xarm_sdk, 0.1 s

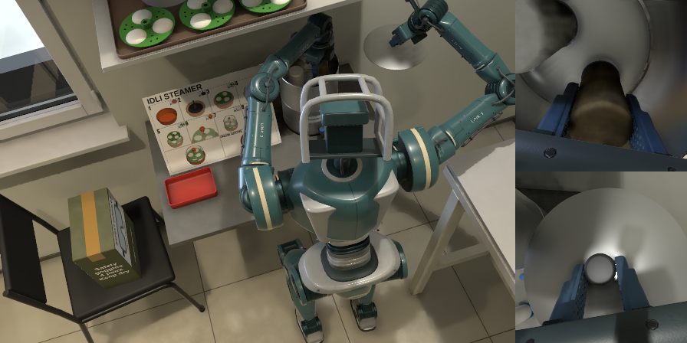R 464 -326 337, 47 18 -86, 37 -93 0, 31. L 523 -89 218, 0 0 -100, 70 -72 0, 49. Base. Camera -614 245 1491, 53 -3 -84, -22 -97 -11
right.set_servo_cartesian([464.3, -325.7, 337.0, 179.9, -30.1, 21.6])
right.set_gripper_position(238)
left.set_servo_cartesian([523.4, -89.2, 218.4, 179.9, 0.0, 44.1])
left.set_gripper_position(378)
base.move(0.0, 0.0, 0.0)

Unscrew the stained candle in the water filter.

right.set_servo_cartesian([464.5, -326.2, 337.4, 180.0, -30.2, 21.7])
right.set_gripper_position(0)
left.set_servo_cartesian([522.9, -91.2, 218.4, 179.9, 0.0, 72.6])
left.set_gripper_position(302)
base.move(-0.2, 0.0, 0.0)
